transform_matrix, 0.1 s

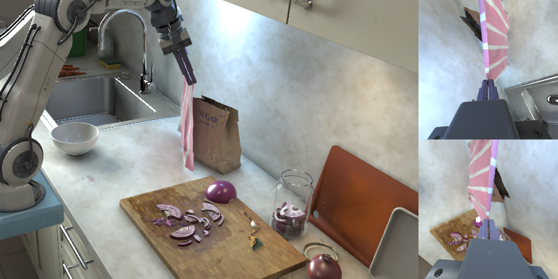R 794 -65 308, 38 -18 -91, 82 -38 42, 2. L 901 166 309, 39 -18 -90, -82 38 -43, 2. Camera 106 -1168 780, 51 73 -45, 84 -54 8
right matrix: 0.421 0.823 0.382 0.794 0.907 -0.382 -0.178 -0.065 -0.001 0.421 -0.907 0.308; gripper: 0.002
left matrix: -0.422 -0.820 0.386 0.901 -0.906 0.383 -0.179 0.166 -0.001 -0.426 -0.905 0.309; gripper: 0.002

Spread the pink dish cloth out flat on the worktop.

right matrix: 0.422 0.827 0.372 0.789 0.907 -0.384 -0.173 -0.063 0.000 0.410 -0.912 0.305; gripper: 0.001
left matrix: -0.423 -0.824 0.377 0.897 -0.906 0.385 -0.174 0.168 -0.002 -0.415 -0.910 0.306; gripper: 0.001
